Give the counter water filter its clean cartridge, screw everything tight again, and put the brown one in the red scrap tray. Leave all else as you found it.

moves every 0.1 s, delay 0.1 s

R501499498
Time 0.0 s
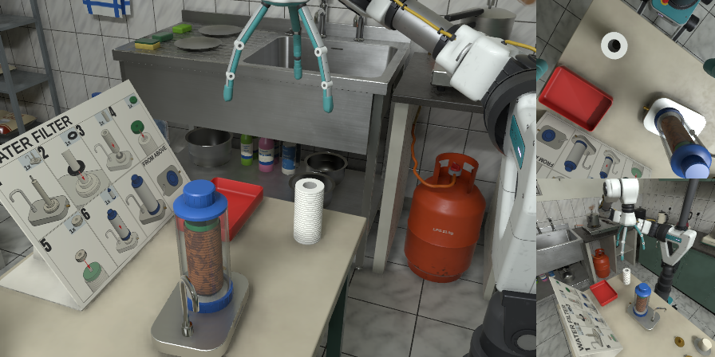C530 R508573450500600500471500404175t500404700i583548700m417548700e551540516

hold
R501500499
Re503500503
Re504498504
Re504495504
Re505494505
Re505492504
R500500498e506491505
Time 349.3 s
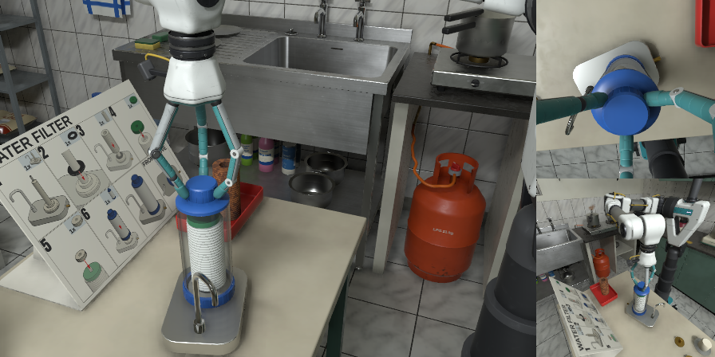C530 R477597410499600500587501549040t500473698i524514699m478514699e526520483

R501499499500539500500
R501499499500539501500
R501499499500539501500
R501498499500539501500e500494500
R501498499500539500500
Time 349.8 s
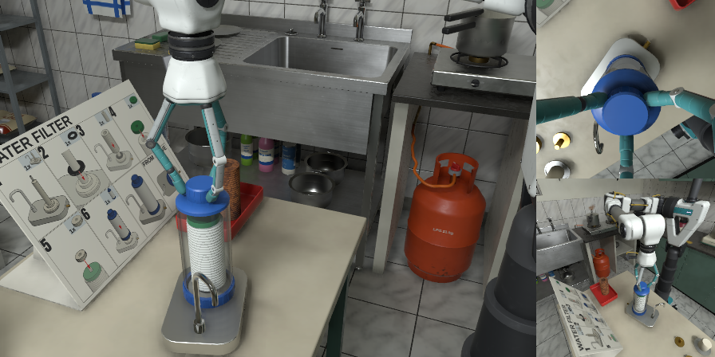C530 R476597410499600500600501500040t500473698i524514699m479514699e526519483

R501498499500539500500
R500499499500539500500
R500499499500539501500
R500498499500540501500
R500498499500540501500i458474480m540475481
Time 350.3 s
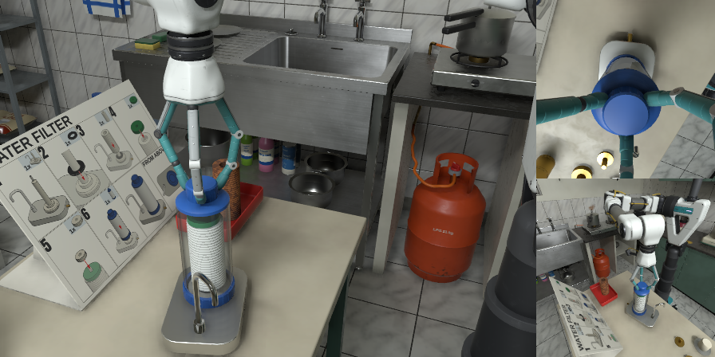C530 R476597410499600500587501450040t500473698i524514699m479514699e526517483

R500498499500540500500
R501499500500539500500
R501499500500539500500
R501499500500539500500
R501498500500539500500
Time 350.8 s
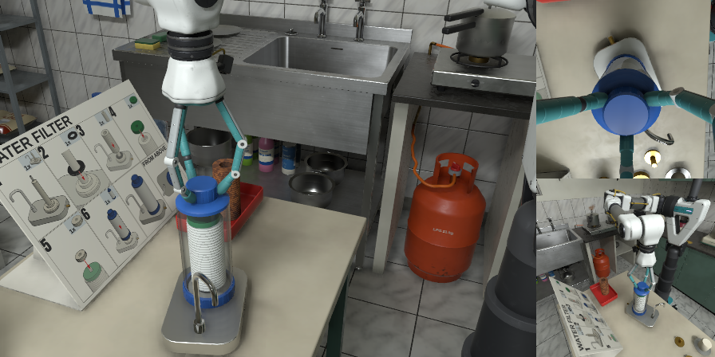C530 R476597410499600500554500416040t500473698i524514699m479514699e526517483

R501498500501539500500
R501498500501539500500
R501498500501539501500
R501498500500533501500e501494500
R502498500500522501500
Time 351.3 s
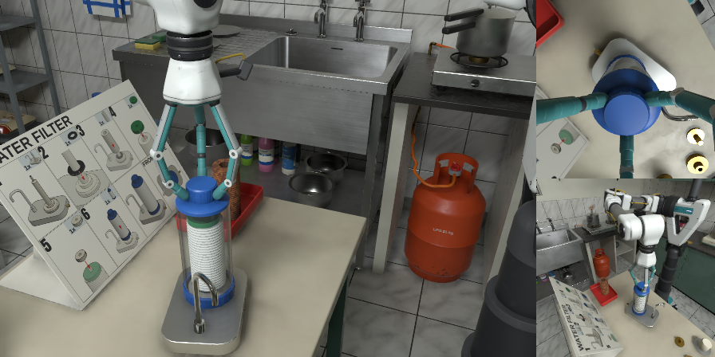C530 R475597410499600501505501400040t500473698i524514699m479514699e527515483

hold
hold
hold
hold
hold
Rt500516496i478486493m521486493
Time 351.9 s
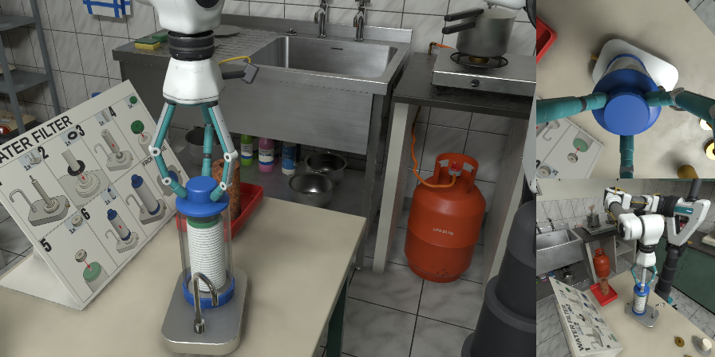C530 R475597410499600500485500401040t500473698i524514699m478514699e527514483

Rt500500501i500500501m500500501
Rt500499500i501500500m499500500
Rt500498500i501500500m499500500
Rt500498499i501500499m499500499
Rt500497499i502500499m499500499
Rt500494500i506503499m492503499
Rt500494501i506503500m491503500
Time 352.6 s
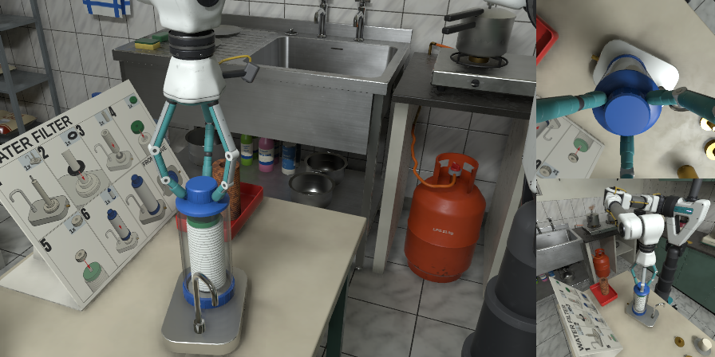C530 R476597410499600501486500401047t500470698i526516699m475516699e527514483

Rm494502500
Rt500498501
hold
R501500497500500499500
R502500496500488499500i500499500
R502500496500467499500
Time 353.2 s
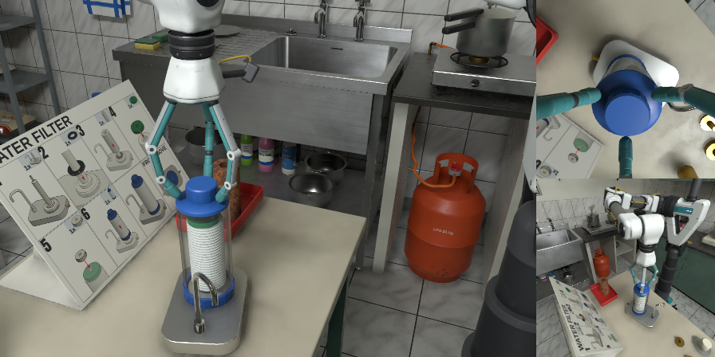C530 R476597410499600501486500401061t500464699i532519699m468519699e527514483

R501499497500446500500
R500499498500433500500
R501499499500428500500t500499500
R501499498500426500500
R501499498501425500500
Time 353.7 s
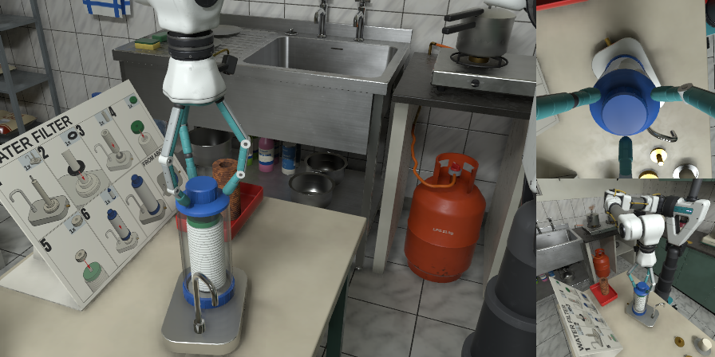C530 R476597410500600500556500417061t500463699i532518699m468519699e526516483

R501499499501424500500
R501499499500424500500
R501499499500425500500
R501500499500425500500
R501499499500425500500
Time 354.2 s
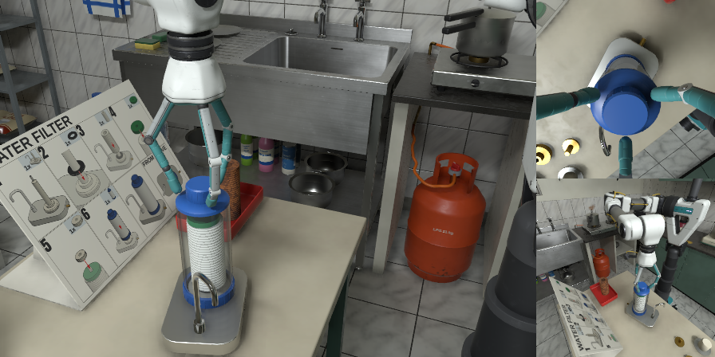C530 R476597410500600500600500502061t500463699i532518699m468519699e526519483

R501499498500424500500
R500498498500425500500
R500499499500425500500
R500499499500425500500
R500499499500424500500
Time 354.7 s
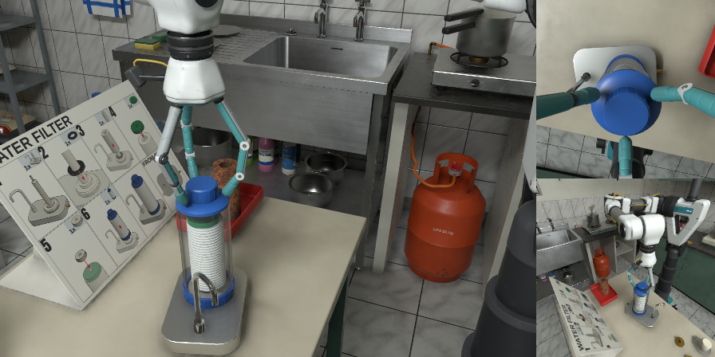C530 R476597410500600500552500585061t500463699i532518699m468519699e526521483

R501499499500424500500
R501500499500424500500
R501500499500425500500
R501499498500437500500
R501499498500458500500
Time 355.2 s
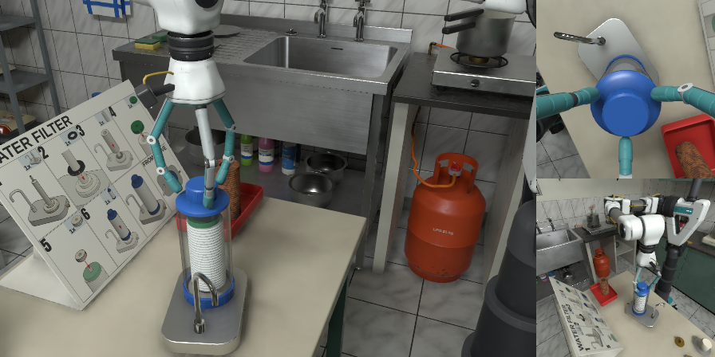C530 R476597411501600500456500590061t500463699i532518699m468519699e526523484

hold
hold
hold
hold
hold
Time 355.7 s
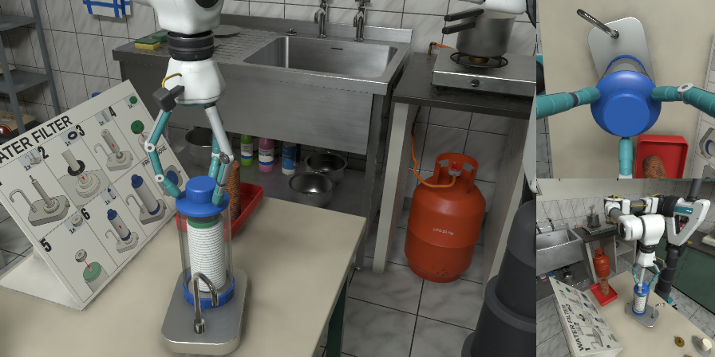C530 R476597410501600500434500575061t500463699i532518699m468519699e526523484

hold
Rt500502500i498499500m502499500
R501498499t500504500i496498500m504498500
Rt500504500
Rt500504500i496498500m504498500
Rt500504500i496498500m504498500
Rt500504500i496498500m504498500
Rt500504500i496498500m504498500
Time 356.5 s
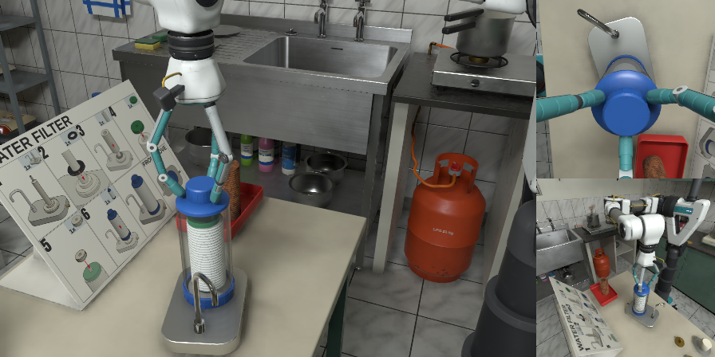C530 R476597410501600500434500575050t500468699i527516699m473516699e526523484

Rt500504500i496498500m504498500
Rt500504500i500501500m499500500
Rt500506499i492496498m507495498
Rt500518495i476486492m524486492
Rt500530489i461477483m539477483
Rt500533487i457476480m543476480
hold
R500499499
Rt500531489
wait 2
R500499499500504500500
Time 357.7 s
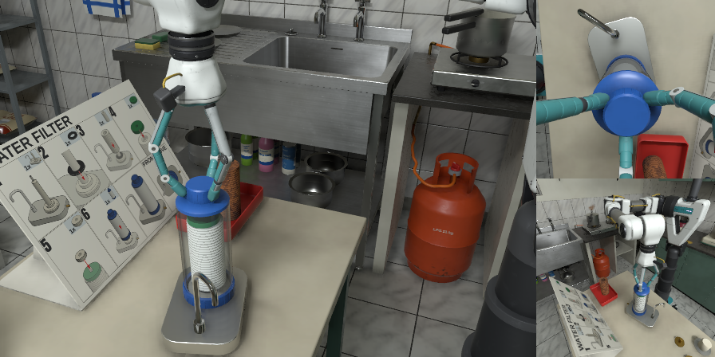C530 R476597410501600500434500575040t500475698i524513699m476514699e526523484

R500499499500512500500
R500499499500519500500e500497500
R500499499500523500500
R500499499500525500500
R500500499500526500500
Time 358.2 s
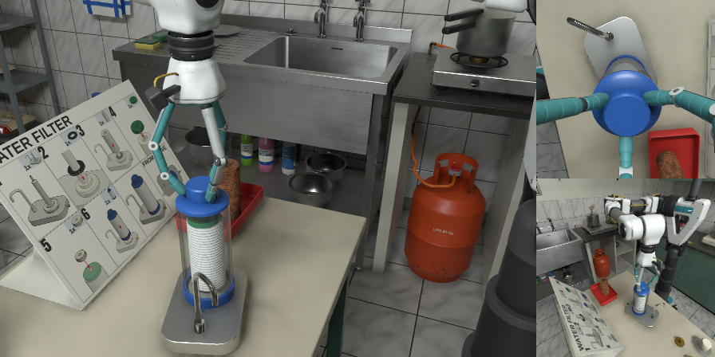C530 R476597410501600500448500585040t500475698i524513699m477514699e526522483

R500499499500527500500
R499499499500527500500
R499499498500527500500
R500499498500526500500i457478480
R500499498500526500500
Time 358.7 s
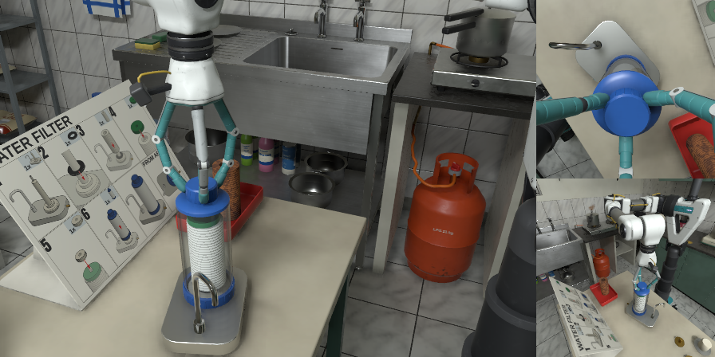C530 R476597410501600500477500597040t500475698i524513699m476514699e526522483

R500499498500526500500
R500499499500526500500
R500499499500526501500
R500499499500526501500
R501499499500526501500
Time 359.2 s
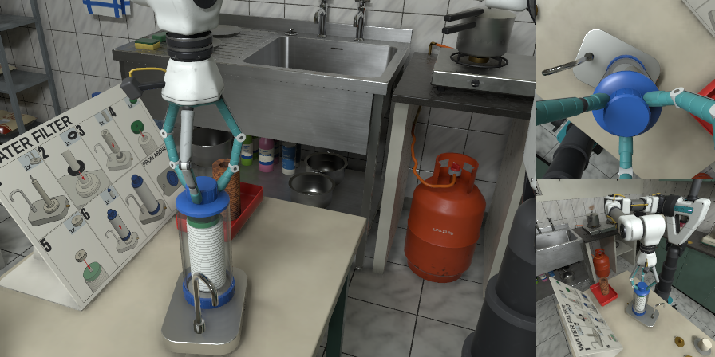C530 R476597410501600500515500599040t500475698i523514699m476514699e526522483

R500499499500526500500t500530489m543477480
R500499499500526500500
R500499499500526500500e501497500
R500499499500526500500
R500499499500526500500
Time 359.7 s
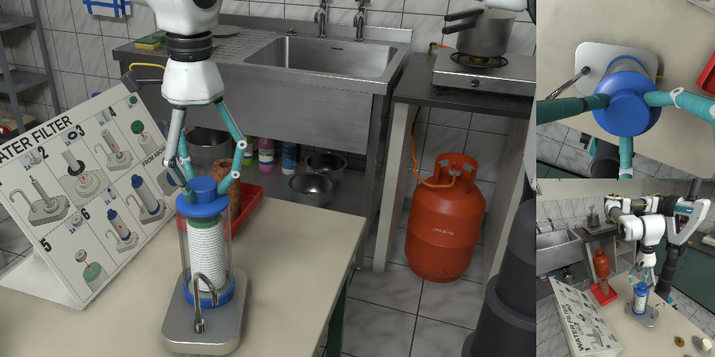C530 R476597410500600500545500589040t500475698i524514699m476515699e526521483

R501499499500526500500
R501499499500526501500
R502499500500526501500
R501499500500526501500
R501500500500527500500
